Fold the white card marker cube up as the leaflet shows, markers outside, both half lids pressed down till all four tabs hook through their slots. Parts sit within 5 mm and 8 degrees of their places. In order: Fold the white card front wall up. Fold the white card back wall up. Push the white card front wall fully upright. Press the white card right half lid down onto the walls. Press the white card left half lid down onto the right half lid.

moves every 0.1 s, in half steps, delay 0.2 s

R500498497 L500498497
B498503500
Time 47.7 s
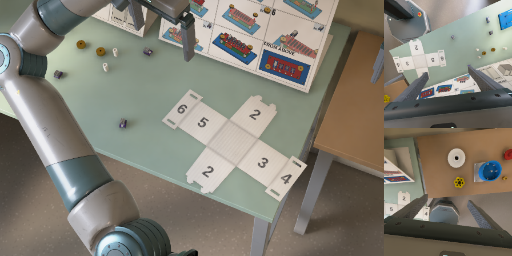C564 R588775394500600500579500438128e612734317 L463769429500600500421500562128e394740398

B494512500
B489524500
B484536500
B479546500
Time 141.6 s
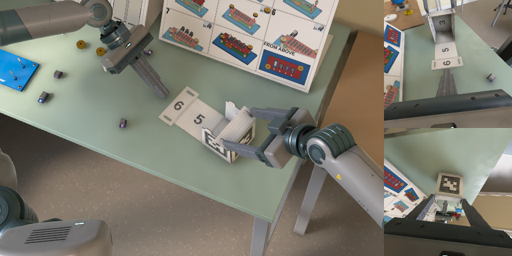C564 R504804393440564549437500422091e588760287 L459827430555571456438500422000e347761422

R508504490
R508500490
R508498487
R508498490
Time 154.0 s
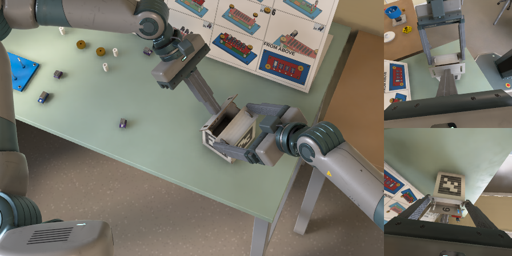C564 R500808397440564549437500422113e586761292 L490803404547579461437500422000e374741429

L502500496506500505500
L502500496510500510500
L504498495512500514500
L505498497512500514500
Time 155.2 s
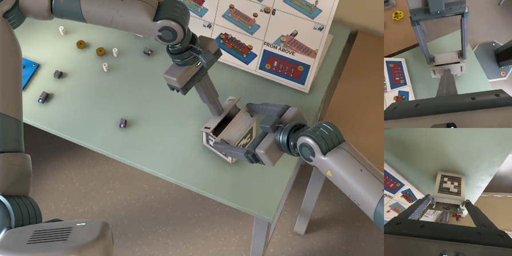C564 R500808397440564549437500422113e586760292 L492803403531592475437500423000e387728427

L500500497
hold
hold
L500500497502500503500
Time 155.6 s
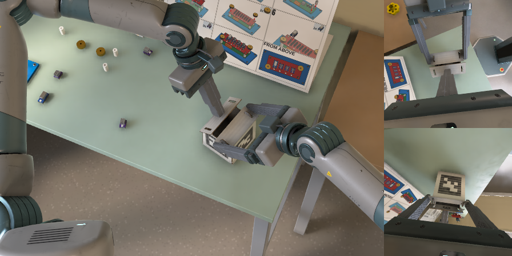C564 R500808396440564549437500422113e586760292 L492804403527594479437500422000e391725427

L502502496505500507500
L504502495509500509500
L504502495509500509500
L503504493509500509500
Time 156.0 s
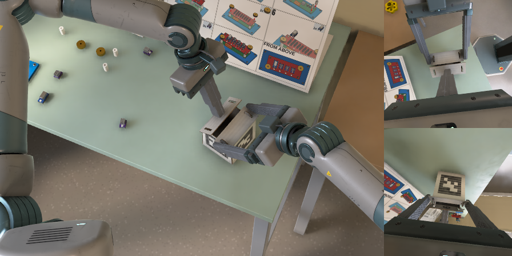C564 R500808396440564549437500422113e586760292 L492804403525595480437500422000e392725426

L501504494509500509500
L501504494509500509500
L501504494510500510500
R499498498499500498500 L501504494508500511500
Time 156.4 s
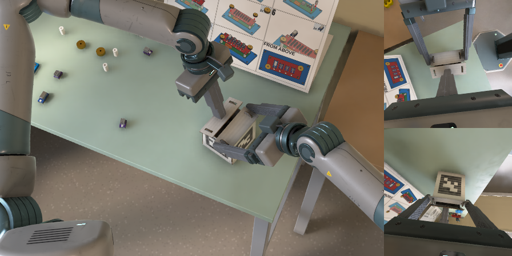C564 R500808396440564548437500422113e586760292 L493805403519597485437500422000e397722425

L501504494509500513500
R500500497498500497500 L500504497511500512500
L500504497511500512500
R503500498498500497500 L500502497510500510500
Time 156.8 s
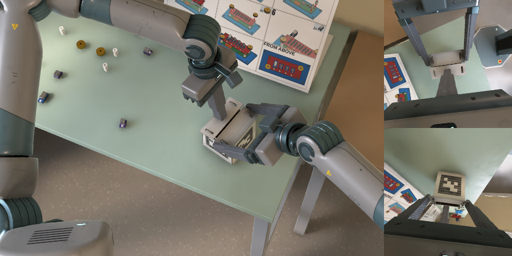C564 R500808396441565548437500422113e586760293 L493806402512599491437500422000e404718423

L500502497507500510500
R502500499498500497500 L499504498506500508500
R500500497 L499506498505500507500
L499506498506500505500
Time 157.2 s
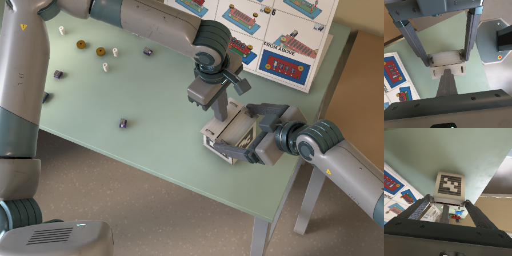C564 R500808396441566547438500422113e585759293 L493806402506600495437500422000e408716422

L497506500507502507500
L497504500507502507500
L497504500506500508500
R502498499 L497504500
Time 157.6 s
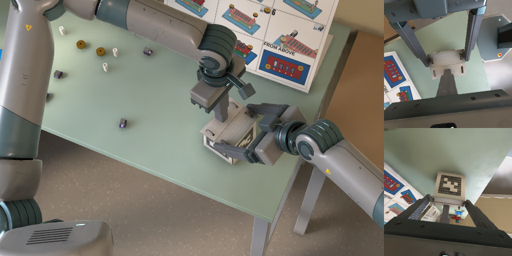C564 R500808396442566547437500422113e585759293 L494806402502600499437501422000e412715420

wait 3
R500498497 L497502500
hold
R503498498
L496500501
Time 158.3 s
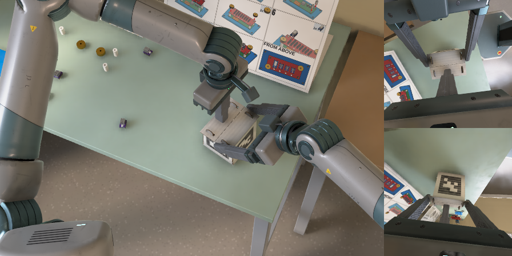C564 R500808396442566547438500422113e585759293 L494807402500600500437500422000e414714419

R503498498
L494500502
hold
R502498499 L494500502
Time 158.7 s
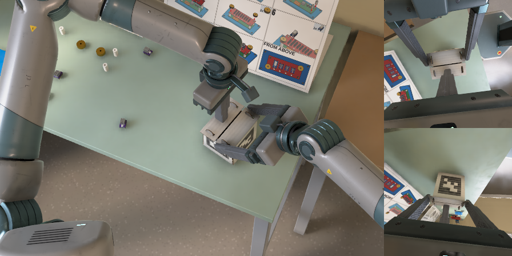C564 R501808396442566547438500422113e586759293 L493806402500600500437500422000e414714419

hold
R500498497
hold
hold
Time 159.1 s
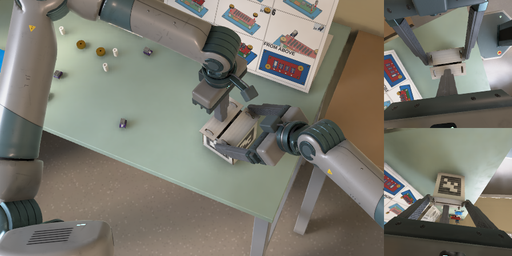C564 R501808396442566547438500422113e586759292 L493806402500600500437500422000e413714420

L496502501
L494502502
L492500503
hold
L494500502
L494502502
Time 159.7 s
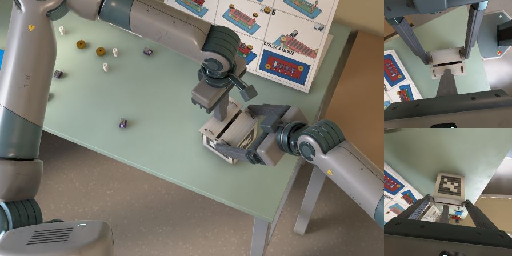C564 R501808396442566547438500422113e586759292 L493806403500600500437500422000e413714420

hold
hold
hold
R502498499500502500515 L497500500
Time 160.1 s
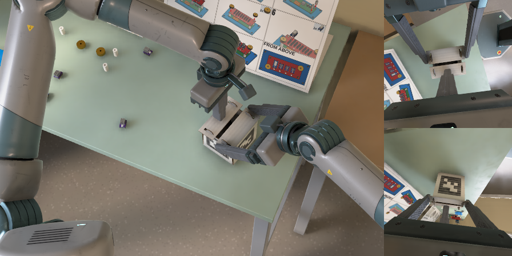C564 R501808396442566547438500422113e586759292 L492806403500600500437500422000e412714420

L499498498
L497494500
L497490500
L497482500497500495500
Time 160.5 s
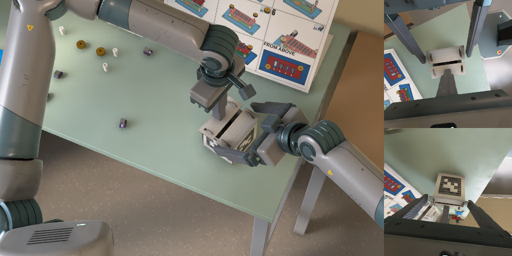C564 R501808396442566547437500422128e586759292 L492806403500600500437500422000e412714420

L497474500494500492500e475498506
R501494494 L496468501492500489500
R506488491 L492464503489500488500
R513480484 L492464503489500488500
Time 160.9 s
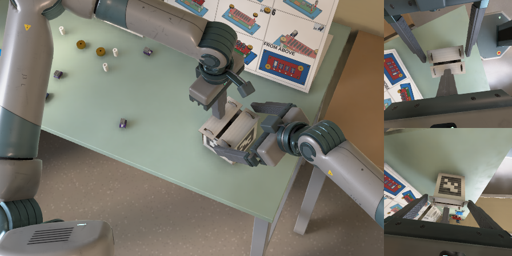C564 R501808396442566547437500422128e586759292 L492803403503600498437500422000e408713420

R518476480 L492464506489500488540
R521470478 L489466505488500486540
R524468476 L487468506488500486540
R526464474 L486468508489500484540
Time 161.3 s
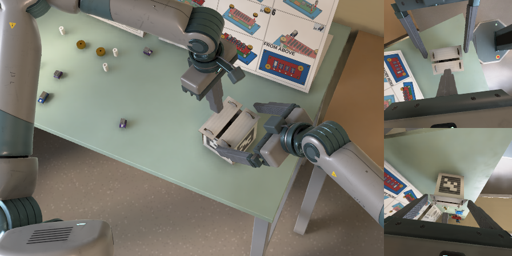C564 R504805393442566548437500423128e587757288 L491797404510599492437500422019e400714422

R526462474 L485470510489500484540
R528460473 L482472513487500485540
R528460473 L480472514488502486540
R526460474 L477474516488500486517
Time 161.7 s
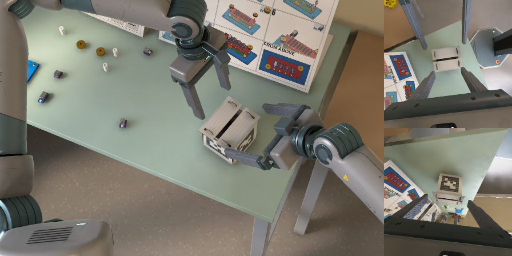C564 R508799389442566548437500423128e589755282 L488792406519597486437501422097e390718424

R523462477 L477476519487500485500
R519464479 L474478518487500485500e443526506
R517466483 L471480521487500485500
R517470486 L467480523487500485500
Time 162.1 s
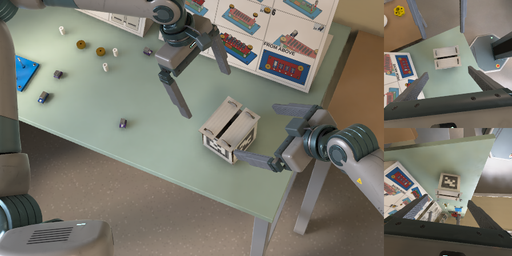C564 R513793385442566548437500423128e590753277 L485788409527594478437500422128e380722425

R514476488 L468480525488500486500
R509486491 L477486519491500491500
hold
L496496501499500498500
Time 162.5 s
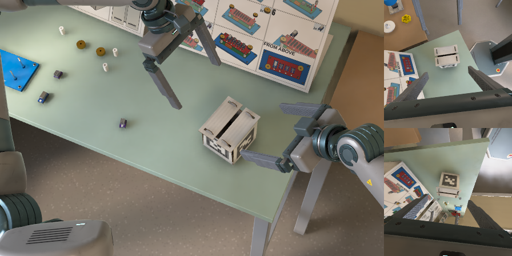C564 R516788383442566548437500423128e591752275 L479785413535589472437500422128e370727425

hold
hold
hold
hold
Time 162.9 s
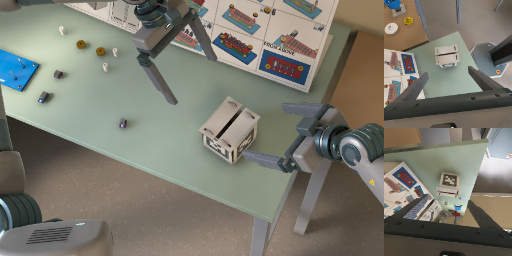C564 R516788383442566547437500422128e591752274 L479784414537588471437500422128e369728425

hold
R497498500
hold
hold
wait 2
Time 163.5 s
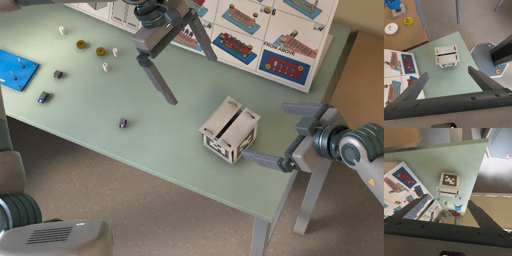C564 R516788383442566547437500422128e591752275 L478785414537588471437500422128e369727425

hold
hold
hold
hold
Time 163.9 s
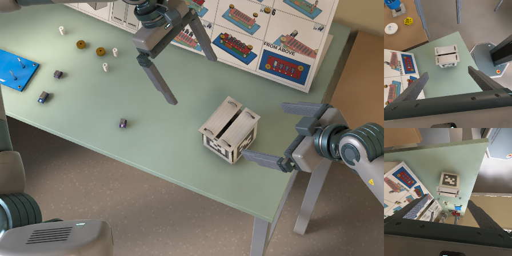C564 R516788383442566547437500422128e591752275 L478785414537588471437500422128e369727425

hold
hold
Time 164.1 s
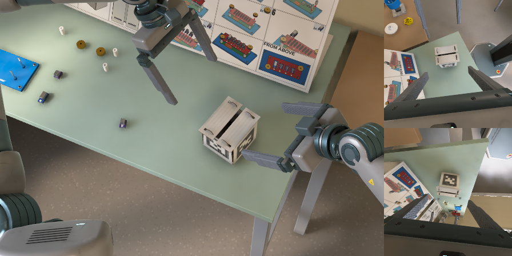C564 R516788383442566547437500422128e591752275 L478785414537588471437500422128e369727425

hold
hold
hold
hold
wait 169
done
